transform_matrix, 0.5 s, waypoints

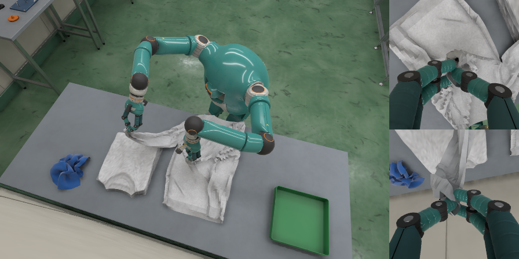R 682 -4 324, 55 21 -81, -36 93 -1, 0, tips 0 -5 143, 12 6 146, -12 5 145. L 533 261 275, 12 5 -99, 0 -100 -6, 0, tips 0 4 142, 12 -6 145, -12 -7 145. Base. Camera 755 558 1218, -30 -36 -88, -78 62 1
right matrix: -0.752 -0.361 0.551 0.682 -0.296 0.933 0.206 -0.004 -0.588 -0.008 -0.809 0.324; gripper: 0.000; thumb: 0.000 -0.005 0.143; index: 0.012 0.006 0.146; middle: -0.012 0.005 0.145
left matrix: 0.993 -0.005 0.121 0.533 -0.011 -0.998 0.054 0.261 0.121 -0.055 -0.991 0.275; gripper: 0.000; thumb: 0.000 0.004 0.142; index: 0.012 -0.006 0.145; middle: -0.012 -0.007 0.145
base: 0.000 0.000 0.000

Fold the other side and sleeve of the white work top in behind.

right matrix: -0.753 -0.361 0.550 0.682 -0.296 0.933 0.207 -0.004 -0.588 -0.007 -0.809 0.324; thumb: 0.000 0.005 0.138; index: 0.012 -0.002 0.142; middle: -0.012 -0.003 0.141
left matrix: 0.922 -0.356 0.154 0.510 -0.370 -0.925 0.081 0.267 0.114 -0.132 -0.985 0.303; thumb: 0.000 -0.003 0.138; index: 0.012 0.001 0.142; middle: -0.012 0.001 0.141
